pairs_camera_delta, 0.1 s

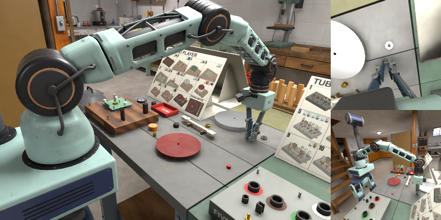R 330 96 934, -1 91 40, 61 32 -72, 13. Base. Camera 487, 0 -92 -40

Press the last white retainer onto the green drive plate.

position x=+0 y=-6 z=-3 grip=-13 | base forward=+0 left=+0 turn_left=+0.0
